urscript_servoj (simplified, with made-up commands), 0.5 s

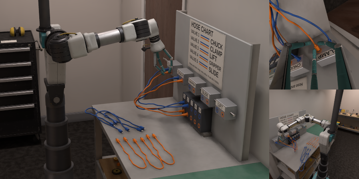R joints 101 0 -107 80 84 -73 52, 671 142 220, 32 -2 -95, 81 51 27, 28, tips 0 -20 199, 16 11 200, -18 12 200. Torso joints 456. Base. Camera -233 -2191 1025, 28 90 -34, 96 -29 1
servoj([1.7573, 0.0039, -1.8618, 1.4043, 1.4610, -1.2818, 0.8996])
rq_move(215)
set_thumb([0.000, -0.020, 0.199])
set_index([0.016, 0.011, 0.200])
set_middle([-0.018, 0.012, 0.200])
set_torso([0.456])
set_base([0.000, 0.000, 0.0000])

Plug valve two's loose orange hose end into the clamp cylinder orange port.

servoj([1.7867, 0.0142, -2.1338, 1.7878, 0.7918, -1.2937, 1.3075])
rq_move(223)
set_thumb([0.000, -0.018, 0.200])
set_index([0.016, 0.009, 0.200])
set_middle([-0.016, 0.009, 0.200])
set_base([0.000, 0.000, 0.0001])
